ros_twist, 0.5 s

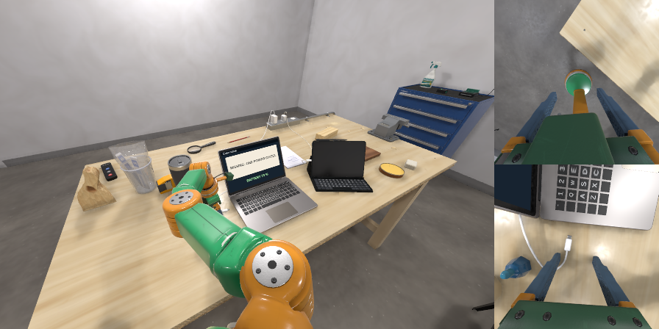R 312 -488 891, -13 -12 -98, -71 71 0, 64. L 329 -3 1130, 0 0 -100, 0 -100 0, 80. Camera 79 -85 1442, 24 -78 -57, -96 -30 0

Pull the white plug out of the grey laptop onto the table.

right_twist: {linear: {x: -0.001, y: 0.001, z: 0.045}, angular: {x: 0.00, y: 0.00, z: 0.00}}
right_gripper: {position: 0.064}
left_twist: {linear: {x: 0.001, y: -0.002, z: 0.000}, angular: {x: 0.00, y: 0.00, z: 0.00}}
left_gripper: {position: 0.080}
